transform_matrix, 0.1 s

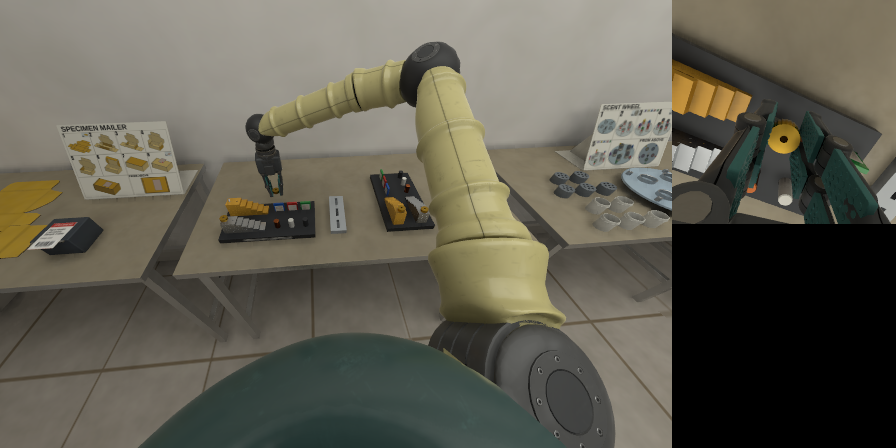R 833 -154 115, 0 0 -100, -26 -97 0, 24. Base. Head -28 47. Camera 121 -38 654, 60 -32 -73, -47 -88 0
matrix: 0.967 -0.257 -0.003 0.833 -0.257 -0.967 -0.002 -0.154 -0.003 0.003 -1.000 0.115; gripper: 0.024
base: 0.000 0.000 0.000
head: -0.488 0.824

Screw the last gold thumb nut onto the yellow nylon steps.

matrix: 0.999 -0.048 0.004 0.850 -0.048 -0.999 -0.001 -0.091 0.004 0.001 -1.000 0.123; gripper: 0.015
base: 0.000 0.000 0.001
head: -0.487 0.824
